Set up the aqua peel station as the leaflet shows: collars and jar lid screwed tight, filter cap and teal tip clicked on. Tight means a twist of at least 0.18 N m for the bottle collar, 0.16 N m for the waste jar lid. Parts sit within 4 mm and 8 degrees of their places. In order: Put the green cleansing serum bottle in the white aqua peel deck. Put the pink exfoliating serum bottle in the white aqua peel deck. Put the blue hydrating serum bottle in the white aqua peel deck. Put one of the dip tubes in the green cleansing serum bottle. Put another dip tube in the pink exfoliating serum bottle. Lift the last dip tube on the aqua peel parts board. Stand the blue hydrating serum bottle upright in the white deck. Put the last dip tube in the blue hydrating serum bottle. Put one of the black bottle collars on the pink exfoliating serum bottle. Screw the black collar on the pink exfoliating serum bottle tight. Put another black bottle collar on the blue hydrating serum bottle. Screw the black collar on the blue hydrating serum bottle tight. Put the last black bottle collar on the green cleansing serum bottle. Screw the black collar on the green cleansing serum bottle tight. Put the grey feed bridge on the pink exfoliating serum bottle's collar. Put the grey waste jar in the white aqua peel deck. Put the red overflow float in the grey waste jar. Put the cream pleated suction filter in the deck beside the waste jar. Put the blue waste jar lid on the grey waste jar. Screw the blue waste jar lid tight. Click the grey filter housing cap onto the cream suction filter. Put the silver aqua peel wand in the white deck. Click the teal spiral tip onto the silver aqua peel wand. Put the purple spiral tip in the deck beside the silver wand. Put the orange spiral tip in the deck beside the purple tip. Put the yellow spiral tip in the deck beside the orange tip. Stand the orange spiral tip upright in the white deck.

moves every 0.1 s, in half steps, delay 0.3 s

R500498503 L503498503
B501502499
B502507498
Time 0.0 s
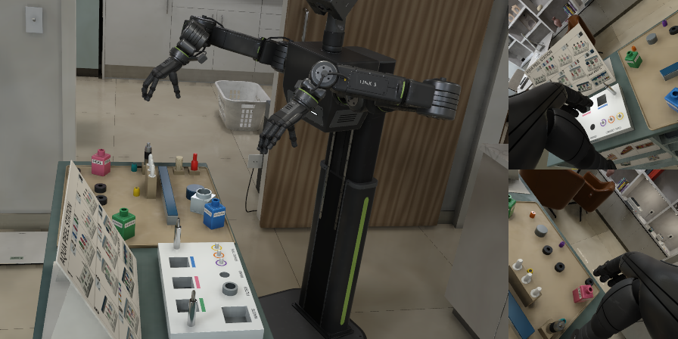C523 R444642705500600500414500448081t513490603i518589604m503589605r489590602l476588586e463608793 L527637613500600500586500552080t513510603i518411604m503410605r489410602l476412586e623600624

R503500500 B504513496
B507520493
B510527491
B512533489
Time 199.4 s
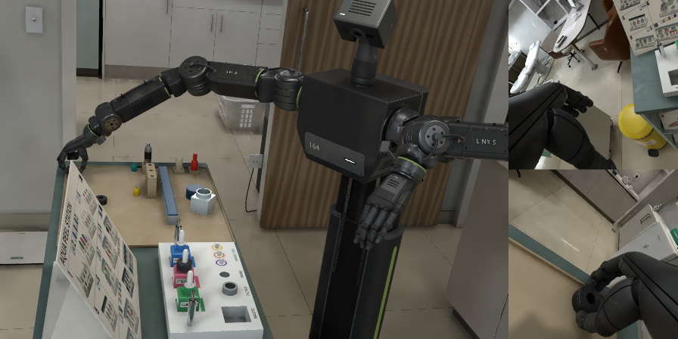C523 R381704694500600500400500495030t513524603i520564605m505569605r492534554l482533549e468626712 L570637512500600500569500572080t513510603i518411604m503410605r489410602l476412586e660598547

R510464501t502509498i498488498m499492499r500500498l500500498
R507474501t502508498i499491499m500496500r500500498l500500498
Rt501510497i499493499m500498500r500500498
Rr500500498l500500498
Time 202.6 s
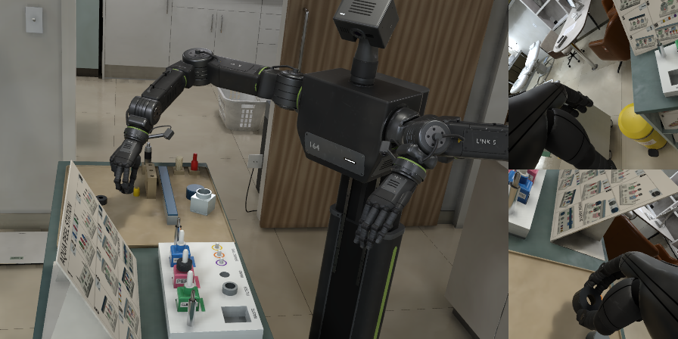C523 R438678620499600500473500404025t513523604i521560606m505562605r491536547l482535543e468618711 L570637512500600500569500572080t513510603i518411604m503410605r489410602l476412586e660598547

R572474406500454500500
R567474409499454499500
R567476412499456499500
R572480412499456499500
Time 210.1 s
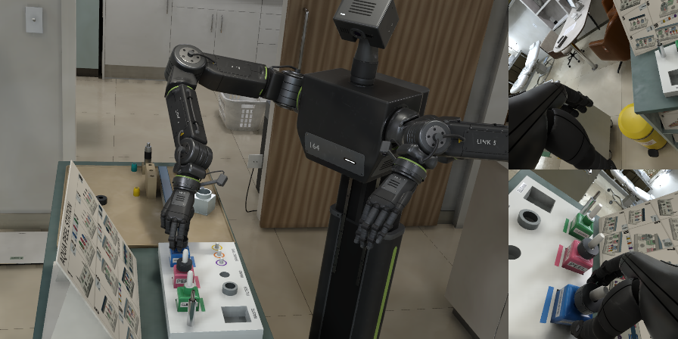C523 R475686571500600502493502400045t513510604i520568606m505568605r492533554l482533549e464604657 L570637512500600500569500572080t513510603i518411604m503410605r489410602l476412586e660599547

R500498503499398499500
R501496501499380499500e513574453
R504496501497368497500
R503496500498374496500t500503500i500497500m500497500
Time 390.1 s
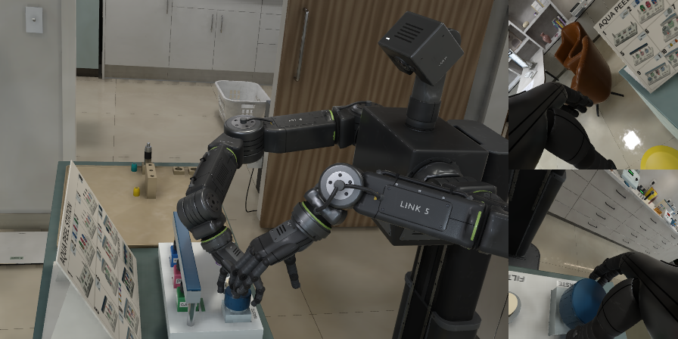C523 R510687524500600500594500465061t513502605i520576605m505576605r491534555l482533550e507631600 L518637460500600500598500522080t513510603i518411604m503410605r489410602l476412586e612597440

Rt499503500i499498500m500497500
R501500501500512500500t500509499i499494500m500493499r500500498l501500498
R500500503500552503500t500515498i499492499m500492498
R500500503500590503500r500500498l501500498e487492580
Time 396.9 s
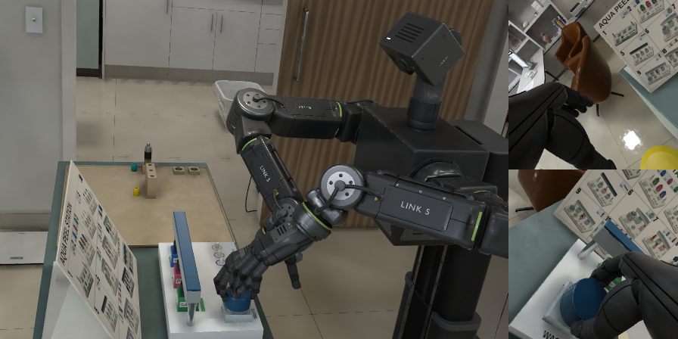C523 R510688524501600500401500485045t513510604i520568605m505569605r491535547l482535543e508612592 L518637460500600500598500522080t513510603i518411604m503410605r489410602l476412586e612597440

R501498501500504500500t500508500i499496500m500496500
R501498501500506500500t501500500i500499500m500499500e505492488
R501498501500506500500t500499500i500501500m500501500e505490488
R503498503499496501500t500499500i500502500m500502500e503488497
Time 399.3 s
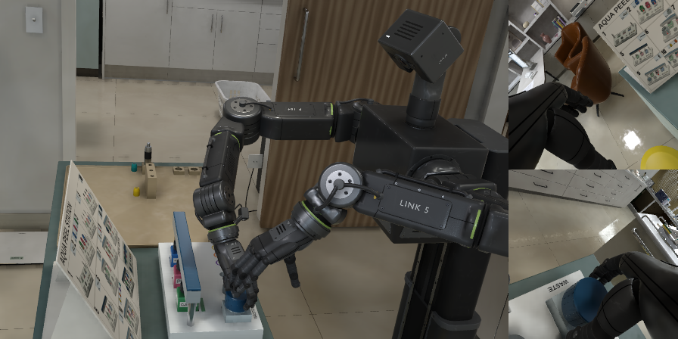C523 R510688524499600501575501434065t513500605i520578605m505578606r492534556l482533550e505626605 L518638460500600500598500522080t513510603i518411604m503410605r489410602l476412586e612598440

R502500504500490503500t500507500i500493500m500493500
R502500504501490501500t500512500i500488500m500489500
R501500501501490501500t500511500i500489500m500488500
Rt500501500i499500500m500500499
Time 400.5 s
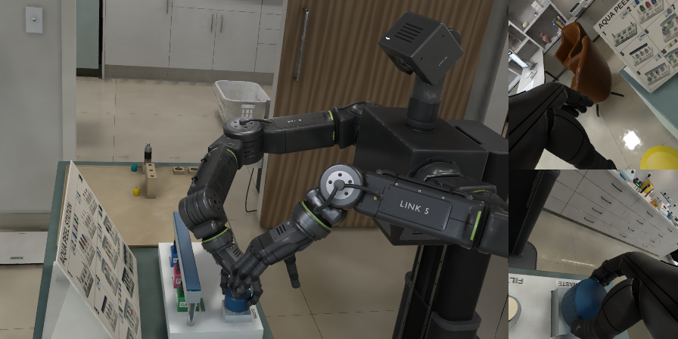C523 R510688524499600501583501445045t513511605i520569606m505569605r492534553l483533548e505631607 L518637460500600500598500522080t513510603i518411604m503410605r489410602l476412586e612598440

R500500503497608500500
R502500504499604499500t500514498r500500498l500501498e499460510 Le499496501
R504502504499604499500
R503500503497612500500
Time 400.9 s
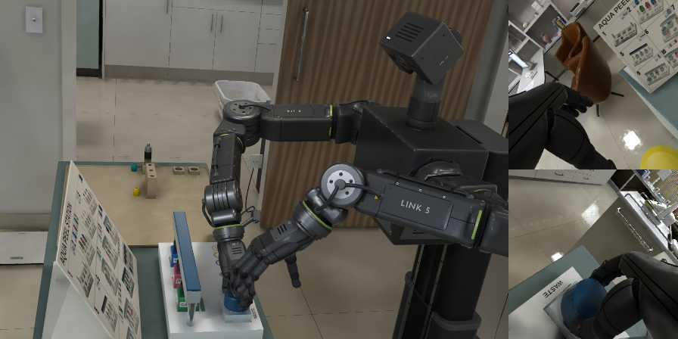C523 R510688524499600502526502404045t513511605i520569605m506568605r492533550l482533545e504621617 L518637460500600500598500522080t513510603i518411604m503410605r489410602l476412586e612597440

R500500503497620503500i500490499r500501499l500501499
R500500503497626503500e506544443
R500500503500628503500e506498413
R503500503500628503500e512448383
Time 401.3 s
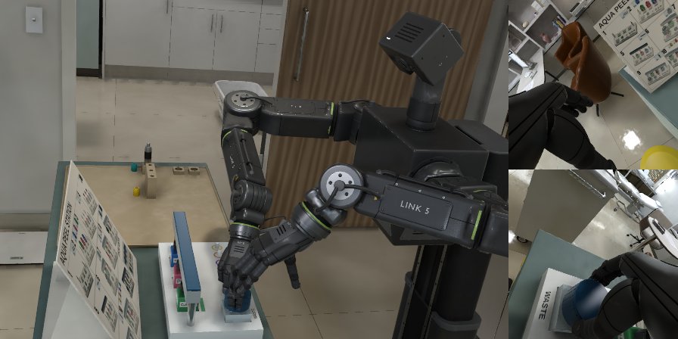C523 R510688524501600502463502407045t512511604i520569605m506569605r492533549l482534544e504624616 L518637460500600500598500522080t513510603i518411604m503410605r489410602l476412586e612597440

R502500504503622503500t501510499i499493499m499494499r500501499e528398360
R502498504502590504500t500504500i500498500m500498500r500501500e532400385
R499498504502552504500t501500500i500501500m500501500r500499500
Rt500499500i500501500m500501500r500499500
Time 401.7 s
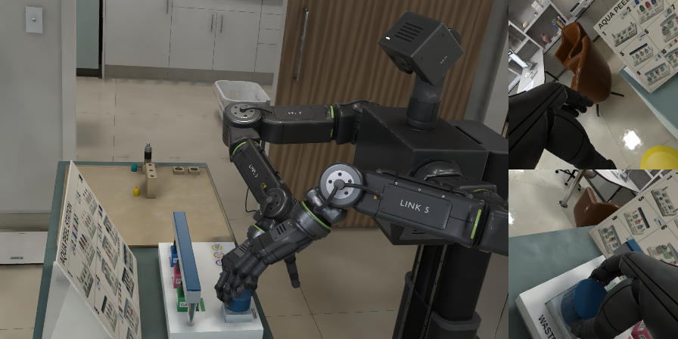C523 R511688524502600499409501459045t512511604i521569605m506569605r492534548l482535543e506618599 L518637460500600500598500522080t513510603i518411604m503410605r489410602l476412586e612597440

R500498506501500501500t501499500i500502500m500502500e504486493
R499498504503460500500t500498500i500503500m500502500e501468511
R501498501501418499500t500494500i500506500m500505500r500500501l500500501
R503498503501390499500t500491500i500506500m500507500l501498502e476504589
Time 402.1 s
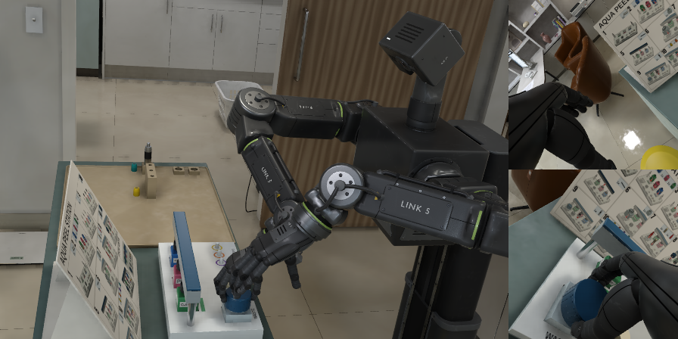C523 R510688524500600499401500489049t512509604i521571605m506570605r492534548l482535543e509611591 L518637460500600500598500522080t513510603i518411604m503410605r489410602l476412586e612597440

R504498504500378500500t500493500i499504500r500500504l500499504e471530612
R500500506499374501500t500497500l500499503
R499498504497376500500
R500498503497394500500r500500502l500500501e500470535
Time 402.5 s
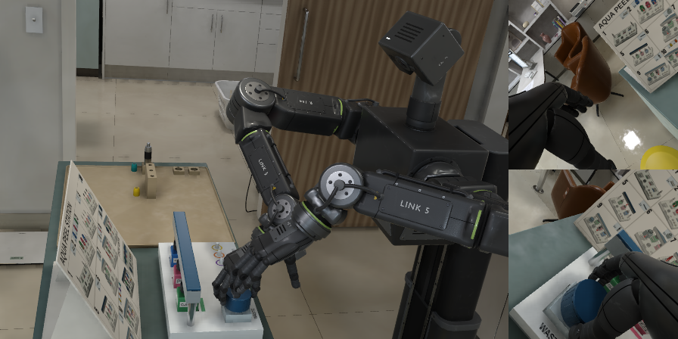C523 R511688524501600501417501445062t512502605i521577605m506577605r492534549l482533544e506609602 L518637460500600500598500522080t513510603i518411604m503410605r489410602l476412586e612597440

R501496501496416499500l500500501e506462505
R501498501499430499500r500500502l500500501e511454483
R499498501499438499500l500500501e508470483
R496496499497438500500r500500502l500500501
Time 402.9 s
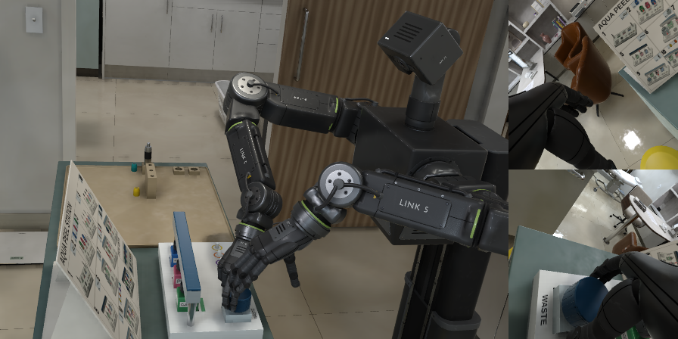C523 R510688524500600502472502404065t512500605i520578605m506578605r492534552l482533547e505606610 L518637460500600500598500522080t513510603i518411604m503410605r489410602l476412586e612597440

R499496499497436500500l501500502
R501496501497432500500e485600535
R503498506499422499500
R504498504499404499500
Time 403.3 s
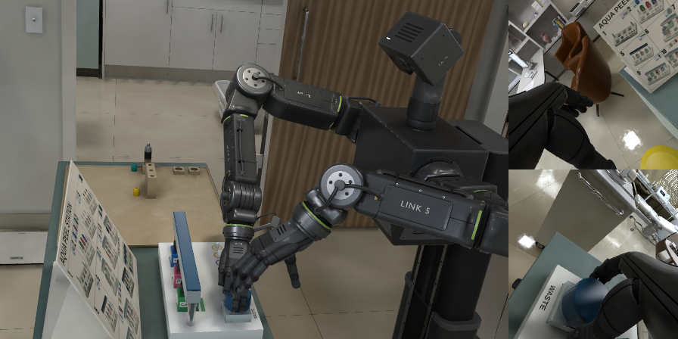C523 R510688524499600501510502401065t512500605i520578605m506578605r492534554l482533549e505607611 L518637460500600500598500522080t513510603i518411604m503410605r489410602l476412586e612597440

R503498503499388499500e506578452
R503498500499378499500
R503498500499388499500t500504500i500496500m500495500
R503498503499420499500t500510500i500490500m500490500
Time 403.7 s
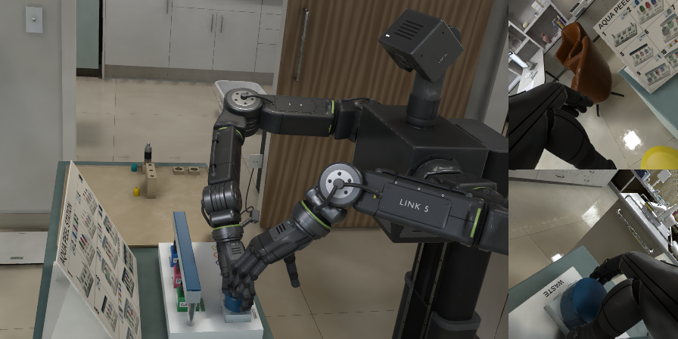C523 R510688524499600501557501418065t512500605i520578605m506578605r492534555l483533550e504624610 L518637460500600500598500522080t513510603i518411604m503410605r489410602l476412586e612597440

R503498506500456500500t500511500i500489500m500488500
Rt500503500i500498500m499500500
R502500504501494501500t501503500i500500499m499500500
Rt501510499i500497499m500497499r499500498l500500498
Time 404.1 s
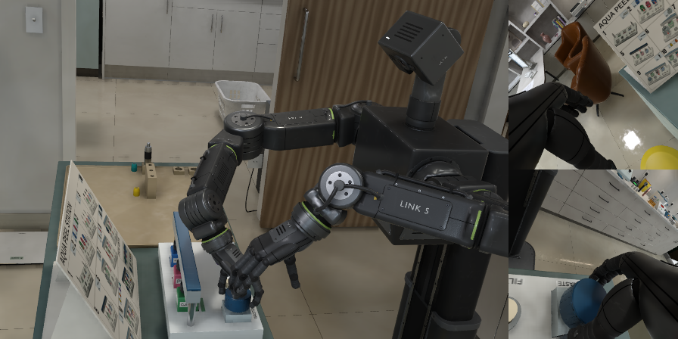C523 R510688524501600499593499464052t512507605i520571606m506571605r492534555l483533550e506629599 L518637460500600500598500522080t513510603i518411604m503410605r489410602l476412586e612597440

R501500501501516501500t501514499i499494500m500493499e498494509
R501500501500554503500r500500497l500500498
R502500504500592503500t501515498i499491500m500491499l500500498e484474574
R502498504499616501500r500500498
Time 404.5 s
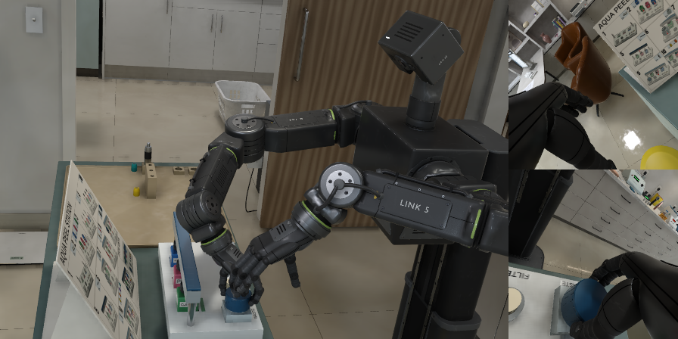C523 R510688524500600500595500468047t513510604i520569605m505570605r492534554l482533549e506629598 L518637460500600500598500522080t513510603i518411604m503410605r489410602l476412586e612597440

R502498504499620499500r500500498l501500498e487436567
R501498501496612499500t501515498r500500498
R500498500497600500500e508376491
R501498501497582500500r500500498l500500498e525354449
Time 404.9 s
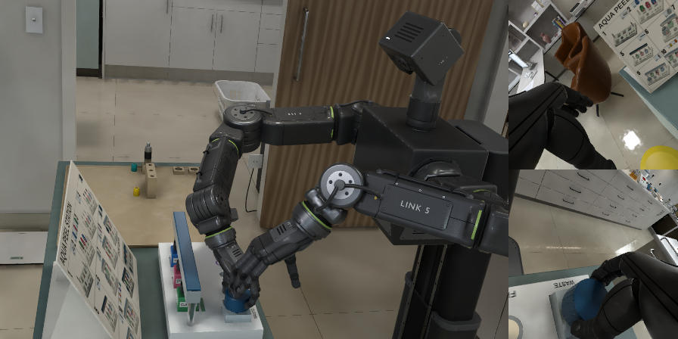C523 R510688524498600502565502424045t513510604i520568605m505569605r492534551l482533547e504622611 L518637460500600500598500522080t513510603i518411604m503410605r489410602l476412586e612597440

R500498503497560500500
R499498504499542499500e539398430
R504500504500532497500e516464474
R504500504500528497500t500516498r500501499l500501499e486530528
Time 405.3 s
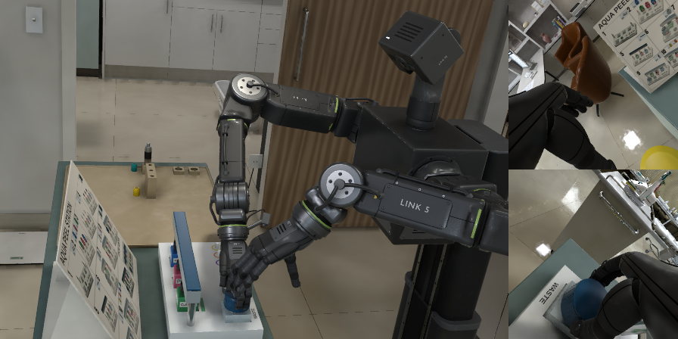C523 R510688524499600501513501401045t513510605i520568605m505568605r492533549l482533544e507599605 L518637460500600500598500522080t513510603i518411604m503410605r489410602l476412586e612597440

R503500506499530499500
R499500504499530501500
R500500503500530500500e483556533
R500500503500532500500r499501499l500501500
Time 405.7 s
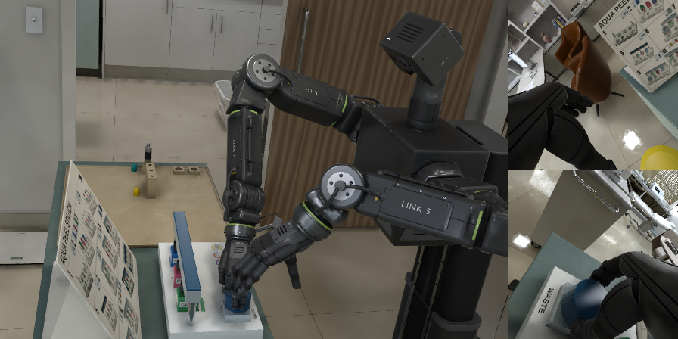C523 R511688524500600501493501400045t512510604i520568606m505568605r492534548l482534543e507598606 L518637460500600500598500522080t513510603i518411604m503410605r489410602l476412586e612597440

R500500503500556500500
R500500503501588501500
R500500503499612501500
R500500503499624501500e506544435
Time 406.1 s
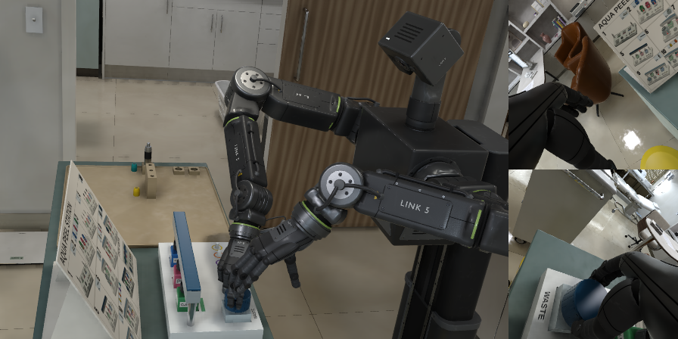C523 R510688524500600501474501404045t512510604i520568606m505569605r492535547l482535543e505608611 L518637460500600500598500522080t513510603i518411604m503410605r489410602l476412586e612597440

R502500504499626501500e516504406
R502500504501624501500e529470383
R502500504503592503500
R502500504503550503500
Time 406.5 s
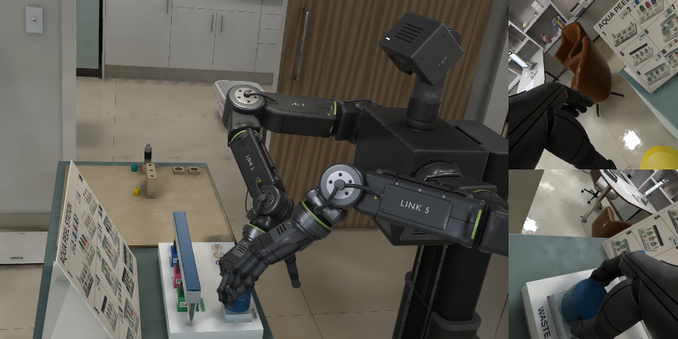C523 R510688524501600500420501440045t513510604i520568606m505568605r491535547l482535543e505615603 L518637460500600500598500522080t513510603i518411604m503410605r489410602l476412586e612597440

Re509494476
hold
R502500504500502500500
hold
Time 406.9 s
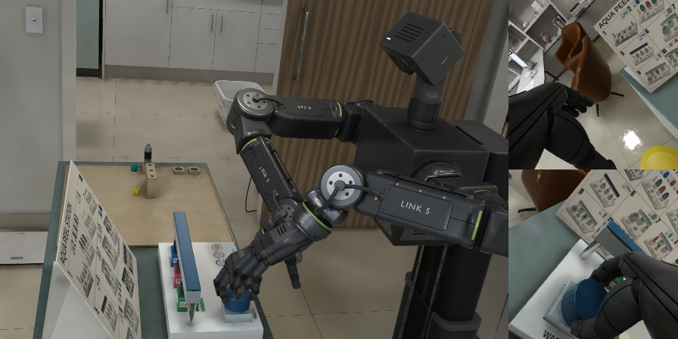C523 R510688524500600500401500485045t513510604i520568606m505568605r491535547l482535543e508612592 L518637460500600500598500522080t513510603i518411604m503410605r489410602l476412586e612597440

hold
R502500504500504500500t501513498i499493499m500493498r500501500
R502500504500506500500t501505500i500497500m500497500e505492488
R502500504500506500500t500499500i500501500m500501500r500499500
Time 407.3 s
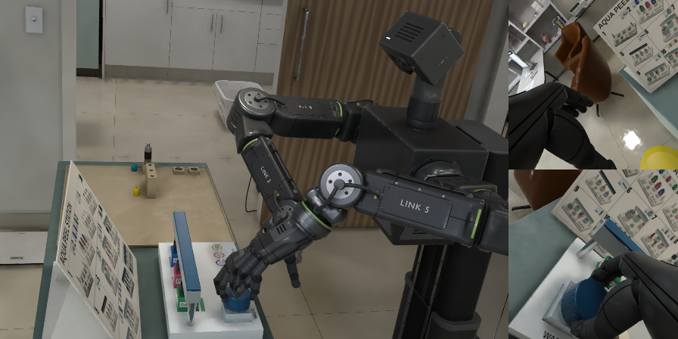C523 R510688524500600500401500486045t513510604i520568606m505568605r491535547l482535543e508611591 L518637460500600500598500522080t513510603i518411604m503410605r489410602l476412586e612597440

R503500503500496500500r500499500
R501500501500460500500t500499500i499502500m500502500e497476519
R500498503500420500500t500498500i500502500m500502500
R502498504500390500500t499496500i500504500m500504500e476504589
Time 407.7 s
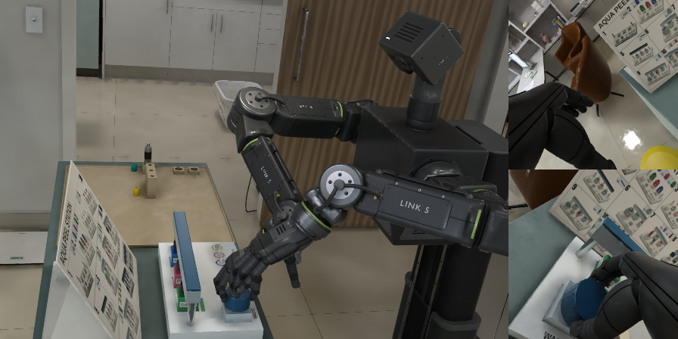C523 R510688524500600500401500489048t513509605i521569606m505570605r491535547l482535543e509610590 L518637460500600500598500522080t513510603i518411604m503410605r489410602l476412586e612597440

R500498506499378499500t499491500i500508500m500508500r500500502l500500502e472530610
R500498506499376499500t499493500m500506500r500499505l500498504
R500496503497378500500t500497500r500499504l500499503
R501496501497396500500l501499504
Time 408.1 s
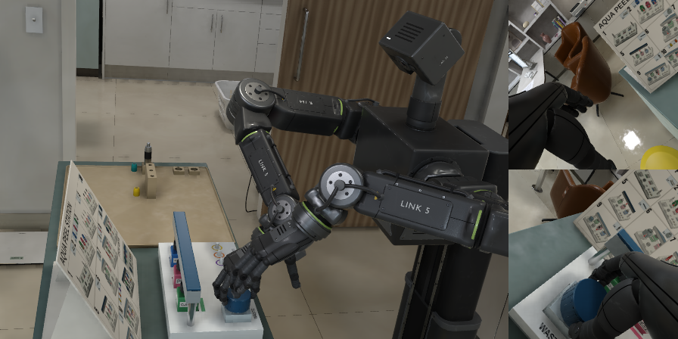C523 R510689524500600501417501445055t513505605i520573606m505573605r491535547l482535543e506609602 L518637460500600500598500522080t513510603i518411604m503410605r489410602l476412586e612597440

R503496503497414500500r500500502l501499503e506458508
R503496503497428500500e509456490
R500496503497434500500r500500502e505478491
R499496499497436500500r500500502l500500501e492536515
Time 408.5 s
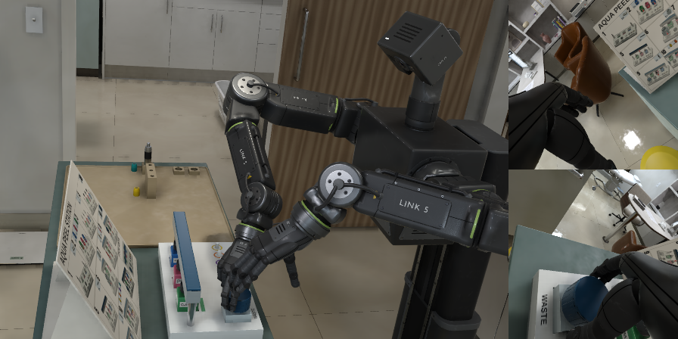C523 R510689525500600502471502404065t513500605i520578606m505578605r492534552l482533548e505605610 L518637460500600500598500522080t513510603i518411604m503410605r489410602l476412586e612597440

R500496497497436500500e483596539
R501498501499432499500
R502498504499420499500r500500501
R502498504499402499500
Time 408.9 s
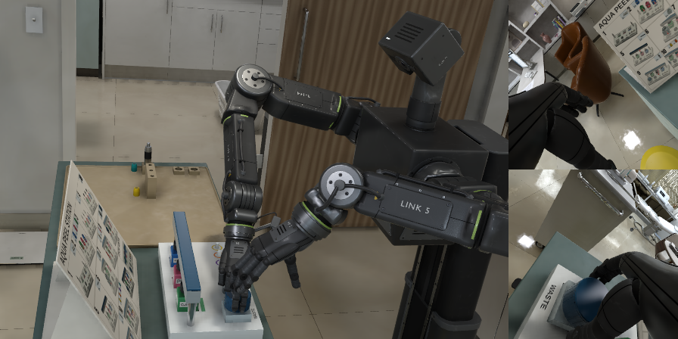C523 R510688524499600501511502401065t513500605i520578606m505578605r492534554l482533550e504609612 L518637460500600500598500522080t513510603i518411604m503410605r489410602l476412586e612597440

R503498503499386499500
R503498500499378499500e513544417
R503498500499394499500t500505500i500495500m500495500
R503498500499428499500t500510500i500490500m500489500
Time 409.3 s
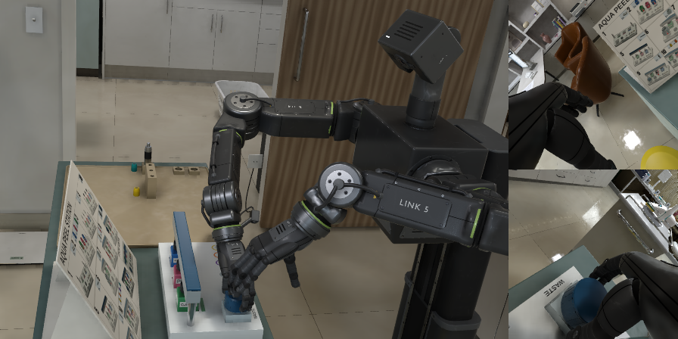C523 R510688524499600501558502418065t513501605i520578606m505578605r492533555l482533550e504626611 L518637460500600500598500522080t513510603i518411604m503410605r489410602l476412586e612597440

R503498500500462500500t500511500i500489500m500488500
R503498503t500501500i500501500m500499500
Rt500504500i499501500m500499499r500500499l500500499
Rt500510499i499498499m500496498r500500498l500500498
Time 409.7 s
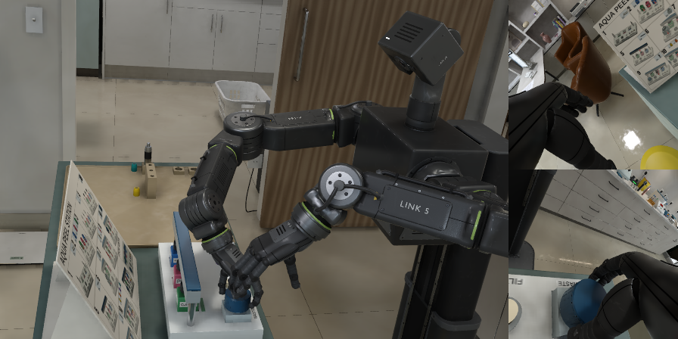C523 R510688524500600499593499463051t513507605i520571606m505570606r492533556l482533550e506629600 L518638460500600500598500522080t513510603i518411604m503410605r489410602l476412586e612597440

R500500503501522501500t500514499i499494500m500493499r500500497l501500498e496492516
R500500503501562501500i500495500l501500498
R502500504500598500500t501515498i500492500m500490499r500500498l501500498e484472574
R502500504499616501500i500492499m500489498r500500498
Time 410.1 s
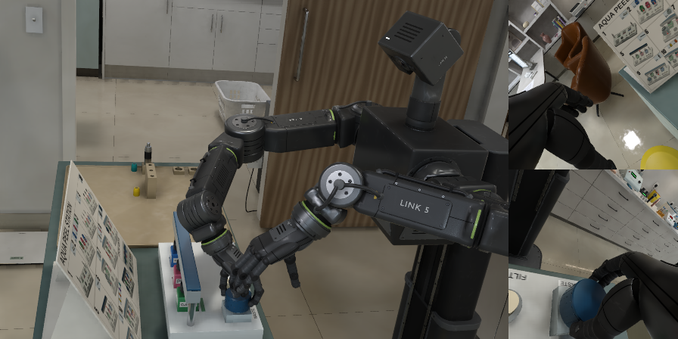C523 R510688524500600500594500465047t513510605i519569605m505570605r492533554l482533549e506629599 L518637460500600500598500522080t513510603i518411604m503410605r489410602l476412586e612597440

R503500506497616500500t502515498r500500498l500500498
R503500503497604500500i499493499r500500498e498412528
R503500503497594500500r500500498l500500498
R503500503499582499500e518376460
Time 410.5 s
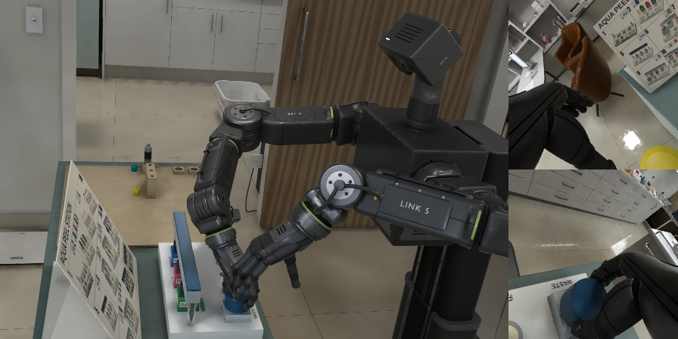C523 R510688524499600501561502421045t512511605i520568605m505569605r492533551l483533546e504621612 L518637460500600500598500522080t513510603i518411604m503410605r489410602l476412586e612598440

R506500505499572499500e513426474
R506500505499564499500t502516498m500492499r500501499l500501499e499500507
R504500504499564499500
R502500504497580500500
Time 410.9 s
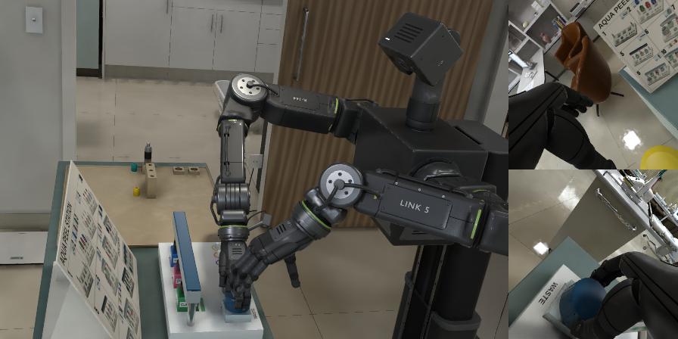C523 R510689524499600501509501400045t513510605i520567605m505568605r492533549l482533544e506603608 L518637460500600500598500522080t513510603i518411604m503410605r489410602l476412586e612597440

R500500503499600501500
R501500501499616501500t504515498m500490498r500501499l500501499e497566470
R503500500499622501500e504540439
R503500500499624501500e514506407
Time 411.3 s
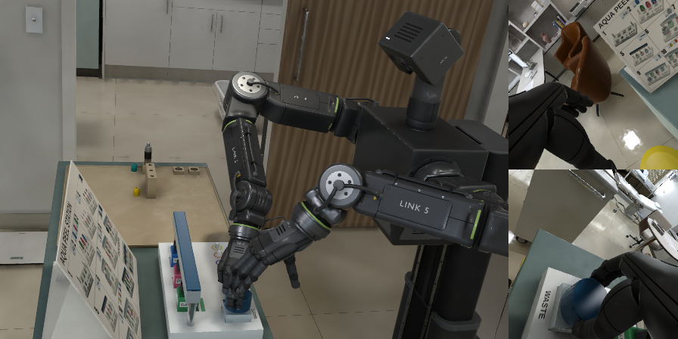C523 R510689524501600501467501406045t512511604i520568605m505569605r492534548l482534544e504613612 L517637460500600500598500522080t513510603i518411604m503410605r489410602l476412586e612597440

R503500500500624503500t502514499m500492499e525470387
R501498501500598503500t501506500i499497500m500496500e529458397
R500498503503562503500t500500499i500501500m500501500
Rt501499500
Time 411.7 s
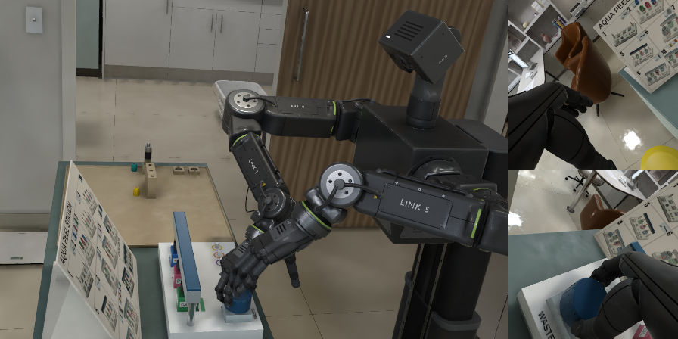C523 R510689524501600500412501452045t513510605i520568605m505568605r492535548l482535543e506615599 L518637460500600500598500522080t513510603i518411604m503410605r489410602l476412586e612597440

Rt501499500i500502500m500502500
R502498504500476500500t501499500i500503500m500502500e500484506
R503500503500436500500t501497500i500504500m500504500
R503498503500406500500t501492500i500508500m500508500r500499503l500499503e481492572
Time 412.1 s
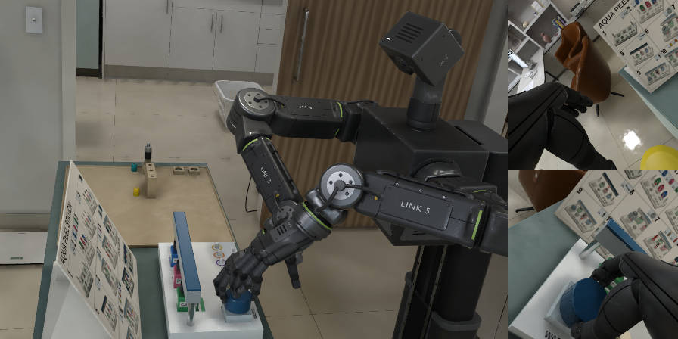C523 R510689524500600500401500485049t512508604i520569605m504569605r492535548l482535543e508612591 L518637460500600500598500522080t513510603i518411604m503410605r489410602l476412586e612597440

R503498503500392500500t500493500m501507500e475526596
R502498504500386500500t500496500r500499506l500498505e479528597
R500500506499384499500l500500503
R500500506499386499500l500500502
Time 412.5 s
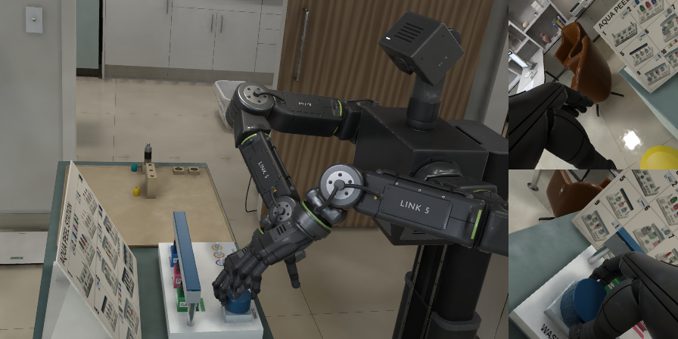C523 R510689524500600501414501450060t513503604i520576605m504576605r492534549l482534544e506610601 L518637460500600500598500522080t513510603i518411604m503410605r489410602l476412586e612597440

R504498504499388499500r500500502l501500502e508444510
R501496501497400500500e511442488
R497494497494416500500e503486497
R494492497494430500500e491550522
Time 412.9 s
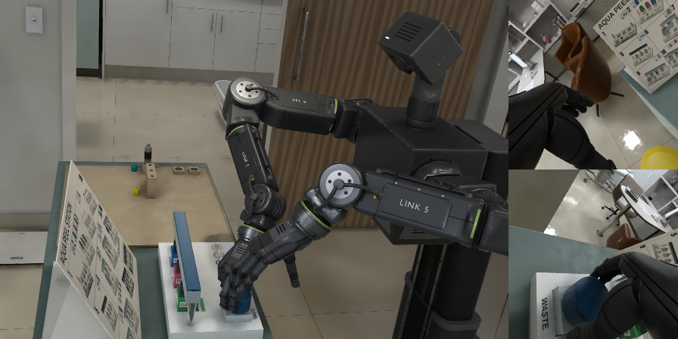C523 R511689525500600502466502406065t513500604i520578605m505578605r492533554l482533548e505607610 L517637460500600500598500522080t513510603i518411604m503410605r489410602l476412586e612597440

R497496500496438499500t500504500i500496500m500497500e486592536
R502498504497452497500t500509500i500491500m500491500
R503498506497468497500t500512500i500488500m500488500
R503498503499482499500t500502500i500499500m500498500
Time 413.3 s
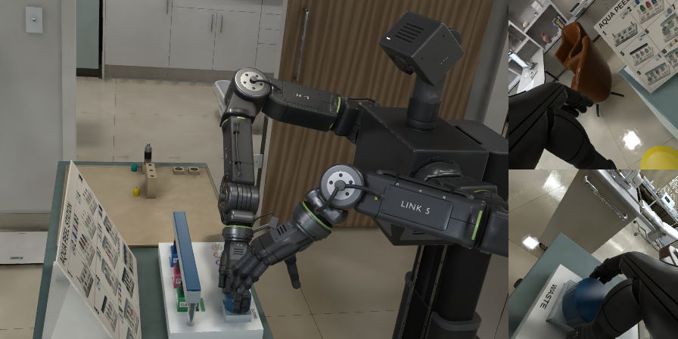C523 R510689524499600501516501401065t513500604i520578605m505578605r492533555l482533550e504611612 L518637460500600500598500522080t513510603i518411604m503410605r489410602l476412586e612597440

R504498501500492500500t500503500i500499500m500500499r500500499
Rt500509499i499497500m500497499r500500498l500500498
R503498503500506500500t501516498i499492499m500492499r500500497
R500500503501528501500i499492499l500500498
